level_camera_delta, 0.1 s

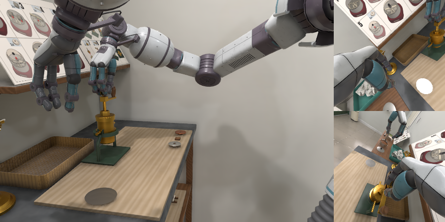R -228 160 976, 0 100 0, -36 0 -93, 14, tips 22 38 153, 30 72 154, 6 74 154. L -247 128 608, 0 100 0, 88 0 -48, 30, tips 21 -32 153, 30 -83 155, 5 -83 154. Base. Camera 433, 0 24 97, 100 0 0

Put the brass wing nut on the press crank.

R499501500500500500505t500498500i500502500m500502500 L500500500500500500499t500500500i500500500m500501500 B500500500
